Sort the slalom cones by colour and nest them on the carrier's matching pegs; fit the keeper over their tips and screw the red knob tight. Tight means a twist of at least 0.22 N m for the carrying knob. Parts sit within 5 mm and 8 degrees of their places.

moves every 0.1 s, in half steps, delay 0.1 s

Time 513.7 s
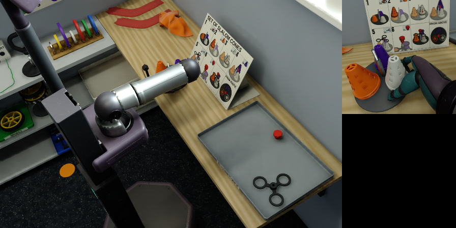C549 R448850604503574567600493503093t515493624i524600625m506601625r490540566l478540559e480763533

Rt500505500i500495500m500494500
Rt500505500i500495500m500494500
Rt500506500i500494500m500495500
Rm500495500
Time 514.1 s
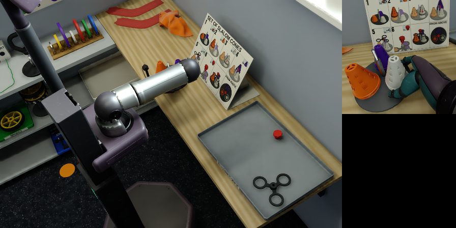C549 R448850604503574567600493503077t515500624i524592625m506592625r490540566l478540559e480763533

Rt500505500i500495500m500495500
Rt500505500i500494500m500495500
Rt500501500i500494500m501500500
R500498497t500502500i500499500m500499500
Rt500506500i500499500m500498500r500500499l501500499
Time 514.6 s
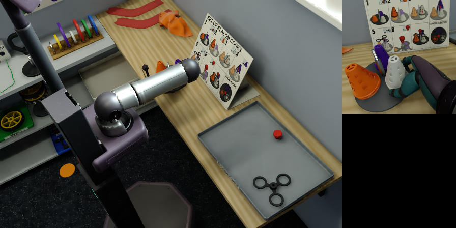C549 R448850604503574567600493503071t515502624i524587625m506590625r490540566l478540559e480763533

Rr500500498l501500498
Ri500498500m500497500r500500497
Ri500497500l500500498
Rr500501498l500500498
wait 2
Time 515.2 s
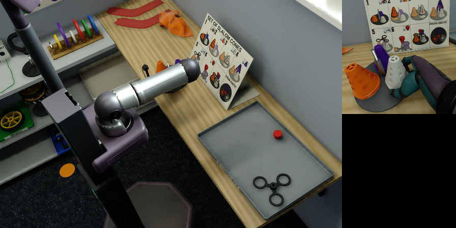C549 R448850604503574567600493503070t515504624i524587625m506590625r491541562l479540556e480763532

R500496497r499501498
hold
R498494499
R500494500500498500500
R500492500500494500500
R501494498500492500500
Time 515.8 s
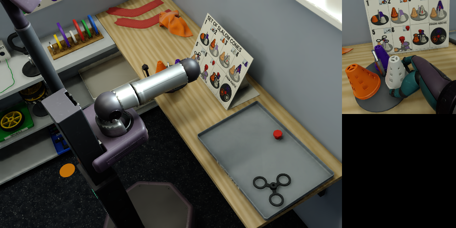C549 R448849605503574567600493503070t515503624i524587625m506590625r490541560l479540555e480762532

R501496496500488500500
R501498496500486500500
R503498497500486500500
R501498498500486500500
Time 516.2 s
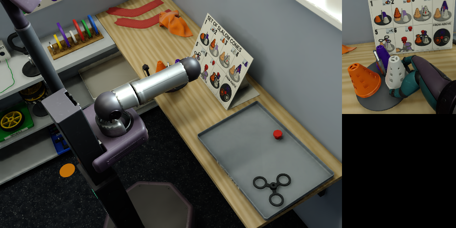C549 R448849604498574567599493510070t515503624i524587625m506590625r490541560l479540555e481760530

R498498499500486500500t501506501
R500498497500488500500
R500500497
hold
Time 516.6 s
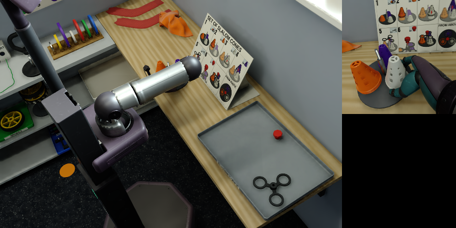C549 R448849604493574566598493518070t516504625i524587625m506590625r490541560l479540555e482757529

R501502498
hold
hold
hold
